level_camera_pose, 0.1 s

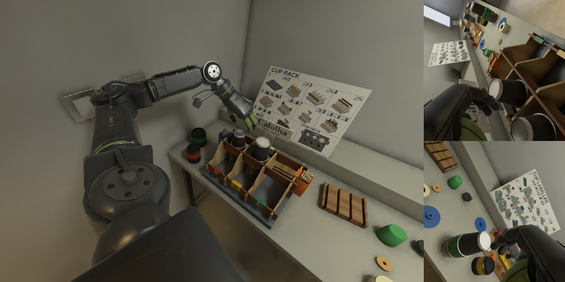R 526 303 -207, 30 94 -17, 50 0 87, 71, tips 15 4 125, 24 90 126, 6 90 126, -9 40 66, -22 39 60. L 117 372 509, 28 91 30, -73 0 69, 63, tips 15 -8 124, 24 -86 125, 7 -86 126, -10 -41 66, -21 -39 59. Base. Head 55 42. Camera 614, 0 67 74, 100 0 0
R632576198530594483550500587071t500500500i500500500m500500500r500500500l500500500 L529593377528591530427500569063t500500500i500500500m500500500r500500500l500500500 B500500500 E500500

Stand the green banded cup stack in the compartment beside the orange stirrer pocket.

R631576198530594483550500587072t499499500l501500500 L535593377530591530430499572063t500501500 B499496521
